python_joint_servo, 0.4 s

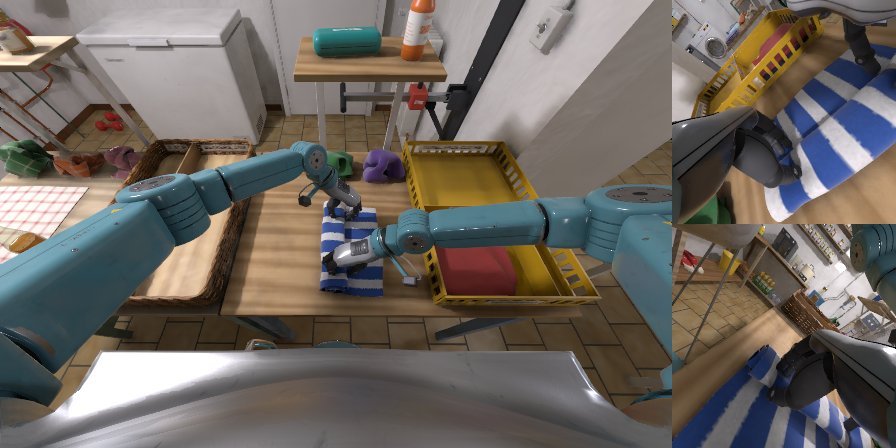R joints 72 37 -108 109 75 -22 -20, 337 -16 33, 0 17 -98, 0 98 17, 28, tips 15 26 124, 21 69 126, 4 70 126. L joints 69 8 -83 58 88 -57 -49, 508 -17 33, 0 12 -99, 0 99 12, 28, tips 15 -24 124, 21 -67 125, 4 -67 125. Torso joints 339. Base. Head 0 57. Camera 127 0 581, 54 0 -84, 0 -100 0
right.servo_j([1.262, 0.640, -1.890, 1.903, 1.311, -0.376, -0.355])
right.gripper.move(0.028)
right.move_thumb(0.015, 0.026, 0.124)
right.move_index(0.021, 0.069, 0.126)
right.move_middle(0.004, 0.070, 0.126)
left.servo_j([1.209, 0.141, -1.448, 1.005, 1.542, -0.986, -0.847])
left.gripper.move(0.028)
left.move_thumb(0.015, -0.024, 0.124)
left.move_index(0.021, -0.067, 0.125)
left.move_middle(0.004, -0.067, 0.125)
torso.move(0.339)
base.move(0.000, 0.000, 0.000)
head.move(0.001, 1.000)

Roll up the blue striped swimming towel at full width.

right.servo_j([1.299, 0.583, -1.854, 1.934, 1.201, -0.532, -0.168])
right.gripper.move(0.033)
right.move_thumb(0.015, 0.024, 0.124)
right.move_index(0.021, 0.072, 0.126)
right.move_middle(0.004, 0.071, 0.125)
left.servo_j([1.209, 0.141, -1.449, 1.004, 1.543, -0.986, -0.848])
left.gripper.move(0.027)
left.move_thumb(0.015, -0.025, 0.124)
left.move_middle(0.004, -0.068, 0.125)
